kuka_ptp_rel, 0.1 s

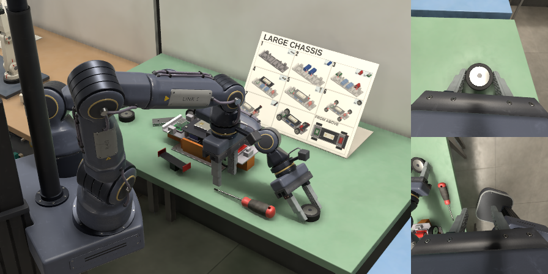R joints -27 -9 -34 115 -26 72 71, 311 -331 217, 0 0 -100, -93 -36 0, 48. L joints -30 93 27 35 -19 32 -39, 565 -360 16, 18 -68 -71, -97 -26 0, 55. Torso joints 530. Base. Camera -327 -1349 1101, 42 73 -54, 86 -51 -1

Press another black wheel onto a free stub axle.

L: PTP_REL {A1 -0.13, A2 0.18, A3 0.03, A4 -0.43, A5 0.01, A6 0.25, A7 -0.07}
L: GRIP(45.2)
